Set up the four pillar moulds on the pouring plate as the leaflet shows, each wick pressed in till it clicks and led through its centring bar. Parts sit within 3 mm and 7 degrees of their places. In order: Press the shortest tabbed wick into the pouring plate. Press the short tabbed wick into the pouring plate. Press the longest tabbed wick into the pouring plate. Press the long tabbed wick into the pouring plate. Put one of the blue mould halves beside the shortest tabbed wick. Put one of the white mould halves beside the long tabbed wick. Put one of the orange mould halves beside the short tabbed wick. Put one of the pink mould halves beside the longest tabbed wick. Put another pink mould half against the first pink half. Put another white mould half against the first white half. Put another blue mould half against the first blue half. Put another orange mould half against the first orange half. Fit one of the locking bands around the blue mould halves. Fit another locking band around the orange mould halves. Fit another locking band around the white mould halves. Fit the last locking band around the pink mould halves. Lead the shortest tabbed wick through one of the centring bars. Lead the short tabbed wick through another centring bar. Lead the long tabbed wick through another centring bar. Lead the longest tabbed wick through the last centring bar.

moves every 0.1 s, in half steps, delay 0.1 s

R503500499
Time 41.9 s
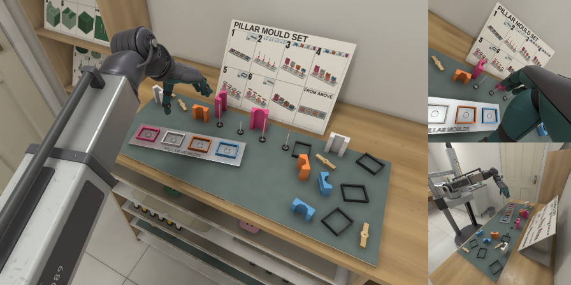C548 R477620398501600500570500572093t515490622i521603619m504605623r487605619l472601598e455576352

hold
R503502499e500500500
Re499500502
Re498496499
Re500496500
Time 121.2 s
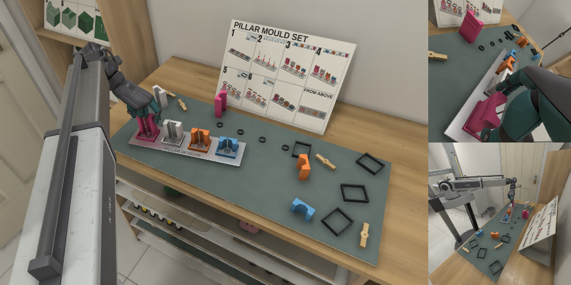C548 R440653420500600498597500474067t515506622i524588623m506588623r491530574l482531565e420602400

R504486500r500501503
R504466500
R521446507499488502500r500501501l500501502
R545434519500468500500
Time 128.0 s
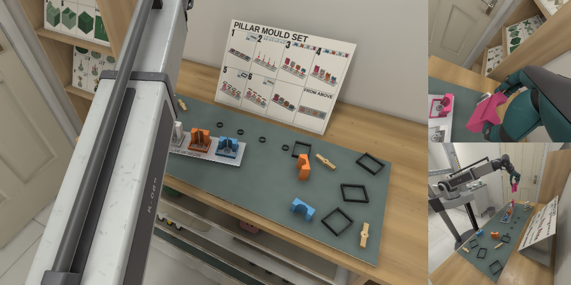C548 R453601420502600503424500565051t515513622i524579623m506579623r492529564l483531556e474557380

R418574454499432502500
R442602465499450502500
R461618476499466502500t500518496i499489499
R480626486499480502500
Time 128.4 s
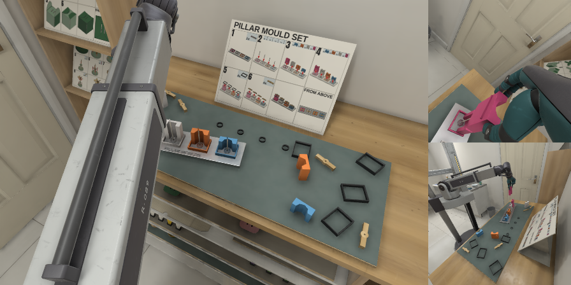C548 R440620413502600503405501532051t515513622i524579623m506579623r492529564l483531556e466573381

R491622492499490502500
R498606496
R501586498
R501560498500500500500
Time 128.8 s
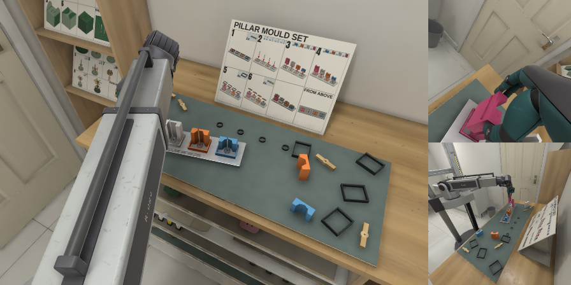C548 R438642412501600502404500527051t515513622i524579623m506579623r492529564l483531556e465592382

R503538499
R503518499
hold
hold
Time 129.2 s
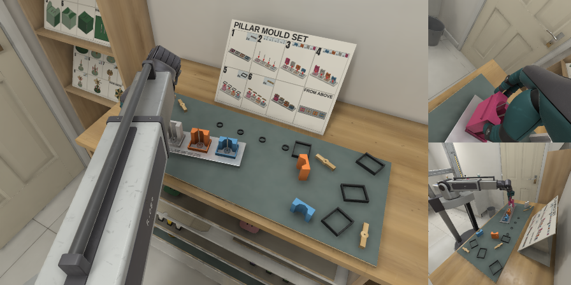C548 R438648412501600503404500527051t515513622i524579623m506579623r492529564l483531556e465597381

hold
R500498504500498500500
R498500508
R500502512499498502500
R505504512
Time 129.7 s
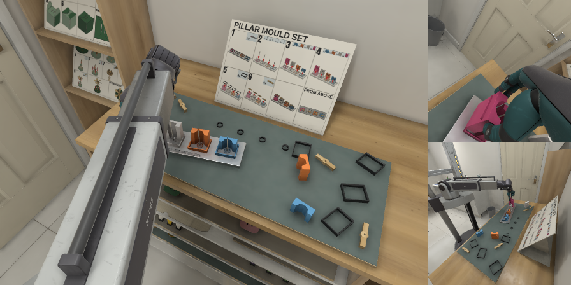C548 R437648413501600502403500526051t515513622i524579623m506579623r492529564l483531556e465597383

R506506510
R506508506
R503510502
R503510502
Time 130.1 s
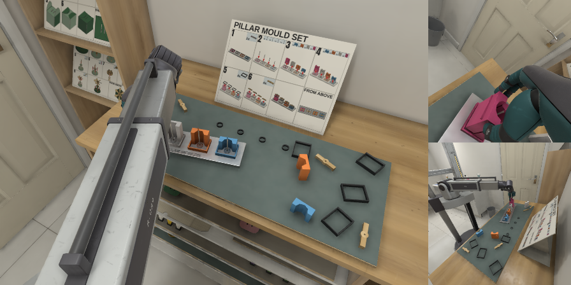C548 R438650415500600502403500526051t515513622i524579623m506579623r492529564l483531556e466599385

R502512501
R503514499t500513498i499492500m500491498
R503512499t500505500i500497500m500497500
R503506499t500499500i500501500m500501500r500500501
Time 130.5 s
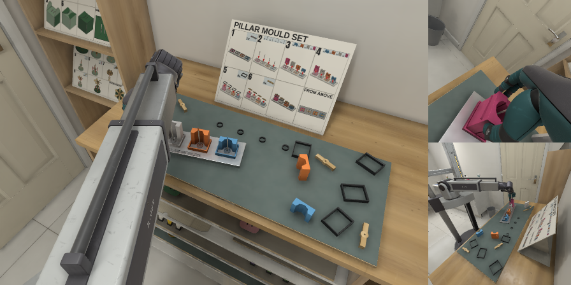C548 R438653415500600502403500526052t515513622i524579623m507579623r492529564l483531556e465601385

R502502501r500500501
Ri500501500m500501500r500500499
Rt500499500i500501500m500501500r500500499
R503500499t500497500i500503500m500503500
Rt500493500i500507500m500507500r500500503l500500503
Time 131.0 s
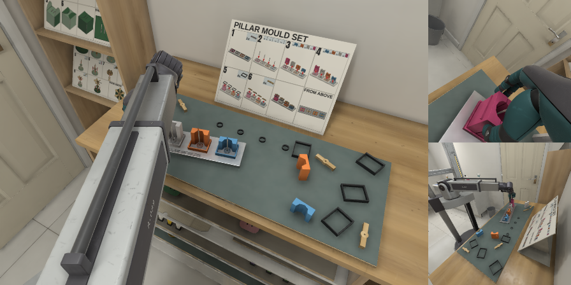C548 R438653415500600502403500526057t515510622i524582623m507582623r492529565l483531556e465601385

Rt500494499r500499505l500500505
Rt500498500i499504500r499502509l500501510
Rt500501500r499502507l500500506
Rt500502500r499501504
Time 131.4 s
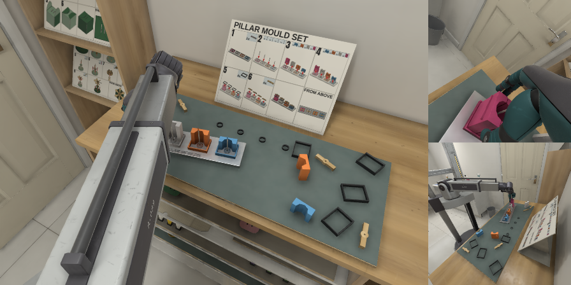C548 R438653415500600502403500526067t515506622i524588623m507588623r492530573l483531565e465602385

R503494499r500501503l500500504
R503476502r500501503
R504454509500502500500
R508446546500518500500r500501502l500501502
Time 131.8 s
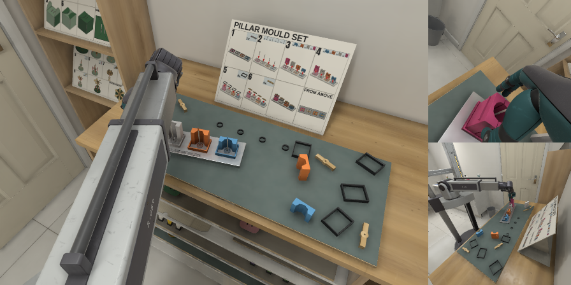C548 R438648416500600502404500527066t515507622i524588623m507588623r492531577l483531568e466597386

R513452586499534502500t500499500i500501500m500501500l500501502
R516476617499544502500
R517500627499546502500l500501502
R517514632499544502500
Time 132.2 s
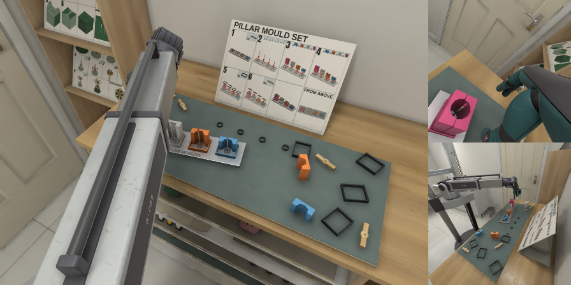C548 R440643437500600500415500552068t515506622i524589623m507588623r492531579l482532570e466593400

R518520625502540501500
R516526610502532501500
R513532586502524501500
R508534555502514501500
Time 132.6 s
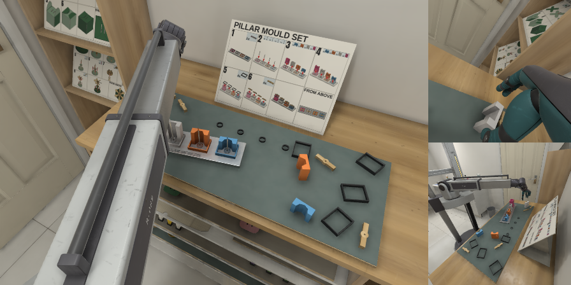C548 R443648460499600499429500570068t515506622i524589623m507589623r492532579l482532570e466597418

R506530526503508499500
R502518508
hold
R503500499
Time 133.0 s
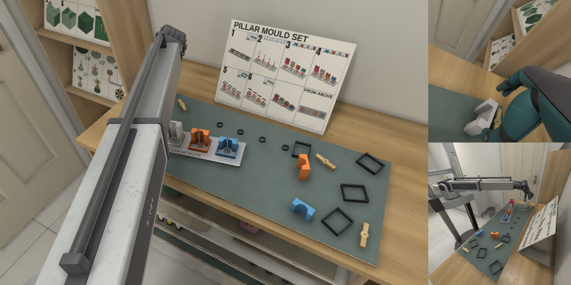C548 R443652463499600500431499573068t515506622i524589623m507589623r492532579l482532570e466601420

hold
hold
hold
R504512498
R506526497t500502500m500498500
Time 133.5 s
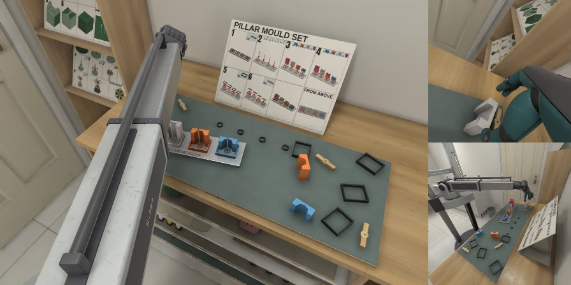C548 R443653463499600501431499573068t515506622i524589623m507589623r492532579l482532570e466602420

R505532499t500505500i500497500m500495499
R504528500t500509500i500493500m500492499
R503520499t500511500i500491500m500490500
R503514499i500490500m500495500
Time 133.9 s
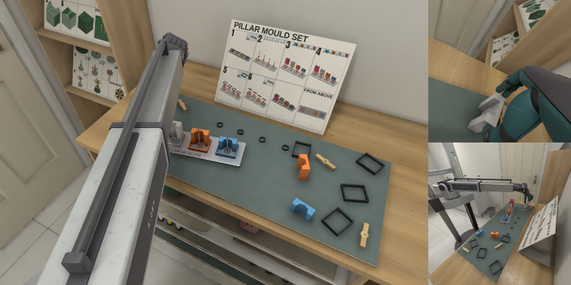C548 R444659463499600501431499573054t515513622i524582623m507581623r492532579l482532570e466607420

Rt500495500i500495500m500501500
Rt501499500i500499500m500498500r500500499
Rt501508499i500497500m499494499r500499496l501499498
R503500499t501516498i499492500m499490499l501499496
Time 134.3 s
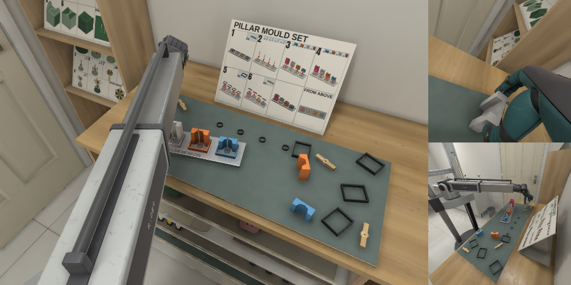C548 R444660463499600501431499573054t515512622i524580623m507580623r492532578l482532570e466608420

Rt501516497m500491498r500499496
Rt501518497i499488499m500488498r500499496l502499496
Rr500499496l502499496
R503498499r500499496
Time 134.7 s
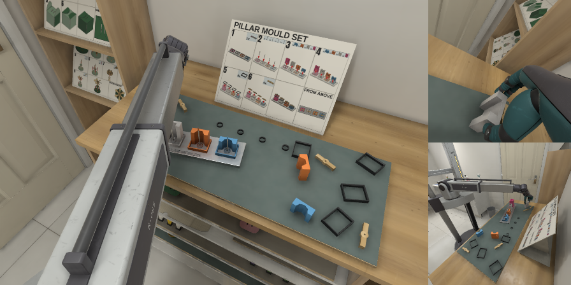C548 R444660463499600501431499573051t515513622i523578623m506579623r492530573l484531564e466608420

R503492499i499490499r500499496l501499496
R503484499t501519496r500499496
R503472499
R503464499r500499496l500500498
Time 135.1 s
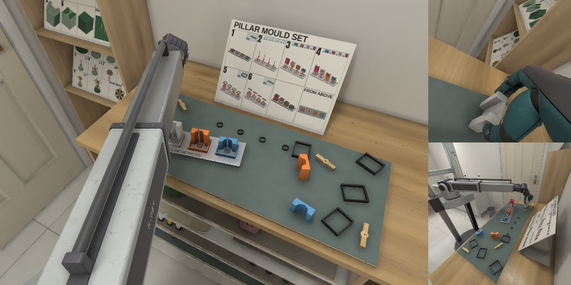C548 R444657463499600501431499573051t515513622i523579623m506578623r492529570l484530560e466605420

R502468501
R500476500t500518496r500499496l500501499
R500486500
R503494499
